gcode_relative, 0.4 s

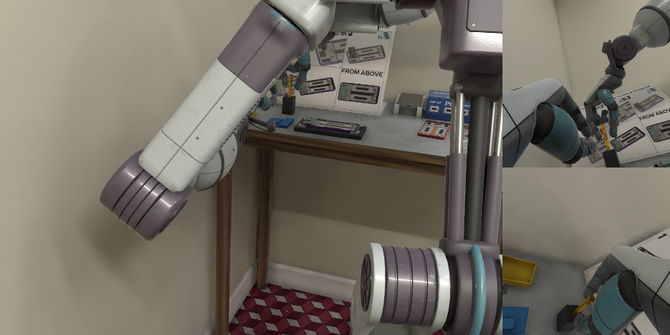R 748 319 917, 4 8 -100, 61 79 9, 14, tips 21 34 153, 23 82 154, 8 54 92. L 609 362 907, 88 -31 -36, -41 -10 -91, 0, tips 22 -45 154, 25 -71 155, 9 -54 93. Base. Camera -817 214 1254, 92 13 -37, 15 -99 3

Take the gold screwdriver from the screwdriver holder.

T1 G91 G1 X-0.7 Y0.0 Z0.5 A0.0 B0.0 C0.0 S10.2
T1 M100 (thumb) 0.6 3.1 -0.1
T1 M100 (index) 0.7 -3.8 0.2
T1 M100 (middle) -0.3 0.8 -1.4
T2 G91 G1 X0.0 Y0.0 Z0.0 A0.0 B0.0 C0.0 S0.6
